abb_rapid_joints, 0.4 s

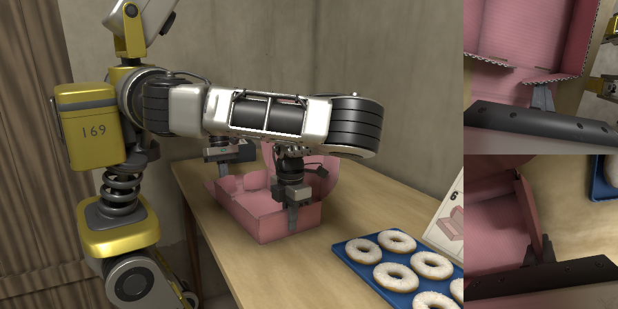R joints 84 50 -113 121 -108 69 -102, 341 -185 33, 0 0 -100, -6 -100 0, 9. L joints 52 54 -77 123 74 -70 -28, 314 126 44, -7 -33 -94, -100 7 5, 0. Torso joints 426. Base. Camera -119 -773 477, 43 84 -32, 88 -47 -5
T_ROB_R: MoveAbsJ [83.9,49.9,-112.5,120.7,-108.2,69.1,-101.7], vmax, fine, tool0;
T_ROB_R: g_MoveTo 8.7;
T_ROB_L: MoveAbsJ [52.4,54.2,-77.4,123.1,74.1,-70.4,-28.5], vmax, fine, tool0;
T_ROB_L: g_MoveTo 0.0;
Set_torso [426.4];
Set_base [0.0,0.0,0.0];

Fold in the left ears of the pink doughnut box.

T_ROB_R: MoveAbsJ [83.9,49.8,-112.6,120.7,-108.4,69.1,-101.9], vmax, fine, tool0;
T_ROB_R: g_MoveTo 0.0;
T_ROB_L: MoveAbsJ [56.2,41.0,-78.8,115.5,75.6,-79.0,-23.2], vmax, fine, tool0;
T_ROB_L: g_MoveTo 0.1;
